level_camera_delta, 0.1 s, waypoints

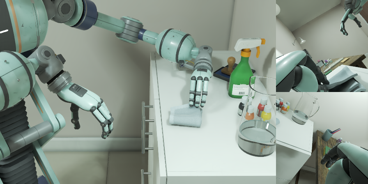R -119 627 853, 9 100 -3, 94 -9 -33, 76, tips 15 2 124, 21 92 126, 4 92 125, -12 93 121. L 188 718 1112, -14 74 -66, 14 67 73, 0, tips 14 -37 125, 23 -51 126, 5 -51 126, -12 -47 122. Camera 765, 0 52 85, 100 0 0

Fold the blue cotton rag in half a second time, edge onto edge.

R500500501501499500500t500500500i500500500m500500500r500500500 L500502500t502481493i497512495m500505498r500500500
